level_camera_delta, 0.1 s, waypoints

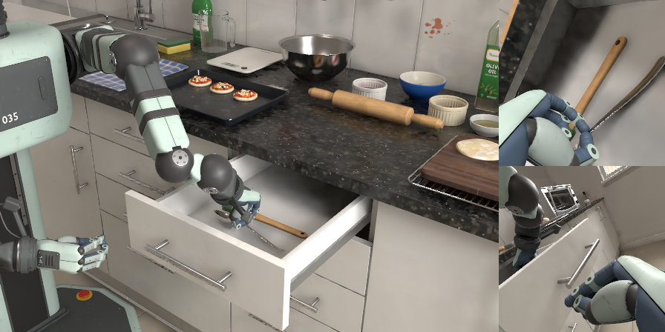R -275 611 876, 61 21 77, 78 0 -62, 0, tips 11 42 101, 17 37 103, 3 42 105, -10 42 102. L -10 647 989, -10 98 15, -62 5 -78, 0, tips 15 -33 90, 16 -44 92, 5 -37 54, -8 -36 48. Camera 1391, 0 46 89, 100 0 0

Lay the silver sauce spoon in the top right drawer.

R500500500499500502500t507528480i498484489m501489493r500500500 L500502500500500500500t500498499i499502499m500500500r500501501
